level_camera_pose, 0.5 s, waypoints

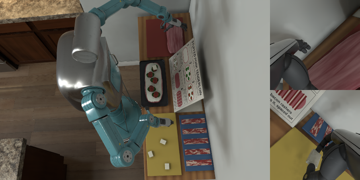R 55 1460 354, 0 100 0, 100 0 1, 19, tips 17 23 107, 17 69 108, 7 45 63. L 173 1436 1069, 0 100 0, -100 0 -1, 96, tips 15 32 111, 21 -125 112, 4 -125 113. Base. Camera 2367, -9 92 38, 100 9 0
R514865338500600500600500501019t500500500i500500500m500500500 L543859517500600500400500499096t500500500i500500500m500500500 B500500500

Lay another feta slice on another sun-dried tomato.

R503860387500600500600500502004t501504498i501493498 Lt499501499
